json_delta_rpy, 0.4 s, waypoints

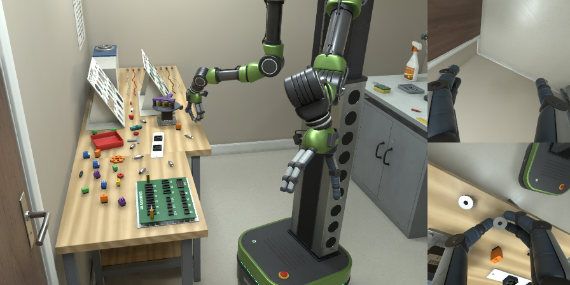R 319 -492 839, -2 7 -100, -31 95 7, 17, tips 0 -17 145, 12 17 146, -12 17 146. L 532 686 1138, 33 34 -88, -94 6 -33, 126, tips 0 75 145, 12 -74 147, -12 -74 147. Base. Camera 1102 1327 1654, -40 -81 -43, -90 44 1

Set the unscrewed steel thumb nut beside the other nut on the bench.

{"right": {"position": {"x": 0.5, "y": 0.6, "z": -16.2}, "rotation": {"roll": -0.1, "pitch": -0.1, "yaw": 0.0}, "grip": 0.02, "thumb": {"thumb_x": 0.0, "thumb_y": 7.1, "thumb_z": -2.2}, "index": {"index_x": 0.0, "index_y": -6.3, "index_z": -2.6}, "middle": {"middle_x": 0.0, "middle_y": -5.5, "middle_z": -1.8}}, "left": {"position": {"x": -0.2, "y": 0.0, "z": 0.1}, "rotation": {"roll": 0.1, "pitch": 0.0, "yaw": 0.0}}, "base": {"forward": 0.1, "left": -0.2, "turn_left": 0.0}}
